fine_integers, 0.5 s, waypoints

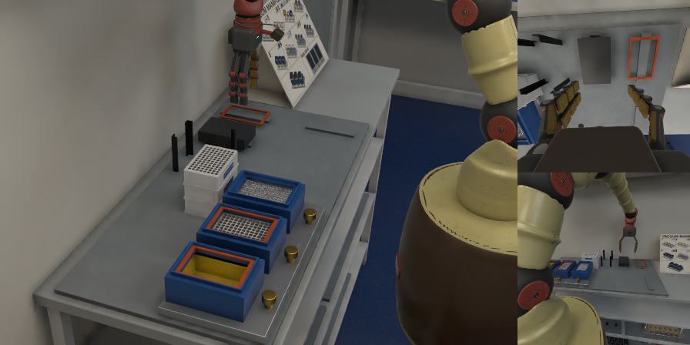R 584 -421 1018, 0 2 -100, -25 -97 -2, 99. Base. Camera 443 1133 1752, 5 -84 -53, -100 -8 3
58412,-42134,101790,-30957,3910,71,9875,0,0,0

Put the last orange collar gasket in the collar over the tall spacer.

59549,-52821,95636,-31130,3938,-1,9877,-1,9,2
